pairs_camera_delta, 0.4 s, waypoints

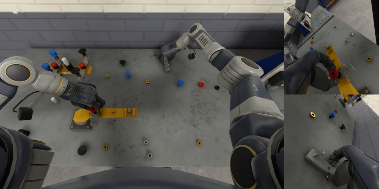R 150 -218 779, -1 27 96, -100 4 -2, 21, tips 15 27 124, 24 62 125, 7 63 125, -10 40 63, -21 39 56. L -192 54 479, 0 48 87, -100 0 1, 22, tips 14 -27 125, 24 -63 126, 6 -65 125, -10 -43 56, -22 -42 51. Base. Head 0 60. Camera 589, 0 -50 -87

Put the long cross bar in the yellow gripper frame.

R: position x=+0 y=-16 z=-29 rotation rx=+0.1 ry=+0.0 rz=+0.0 grip=-16 thumb thumb_x=+2 thumb_y=+17 thumb_z=-5 index index_x=-2 index_y=-10 index_z=-3 middle middle_x=-1 middle_y=-7 middle_z=-3 ring ring_x=+0 ring_y=+0 ring_z=-4 little little_x=+1 little_y=+0 little_z=-2 | L: position x=+0 y=+0 z=-1 grip=-15 thumb thumb_x=+0 thumb_y=-8 thumb_z=-2 index index_x=-1 index_y=+5 index_z=-1 middle middle_x=+0 middle_y=+3 middle_z=-1 ring ring_x=+0 ring_y=+0 ring_z=+0 little little_x=+0 little_y=+0 little_z=+0 | base forward=+0 left=+0 turn_left=+0.0
